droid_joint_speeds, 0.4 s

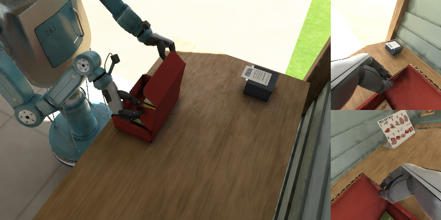R joints 32 13 -31 119 -10 -98 121, 555 -145 980, 66 45 -60, 35 -89 -29, 1, tips 17 40 124, 23 55 126, 4 57 125. L joints 39 12 -40 113 -8 -98 127, 561 92 977, 62 -49 -61, -40 -87 29, 1, tips 16 -39 124, 22 -54 127, 5 -55 125. Torso joints 312. Base. Camera 854 -567 1689, -26 52 -81, 90 43 0

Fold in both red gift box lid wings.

[0.00, 0.00, 0.00, 0.00, 0.00, 0.00, 0.00, 1.00, -0.004, -0.015, 0.009, 0.000, 0.011, 0.007, -0.001, 0.004, 0.004, 0.01, -0.01, 0.00, -0.01, 0.00, -0.01, 0.01, 1.00, 0.000, 0.013, 0.008, 0.002, -0.010, 0.006, -0.001, -0.003, 0.001, -0.001, 0.000, 0.000, 0.000]
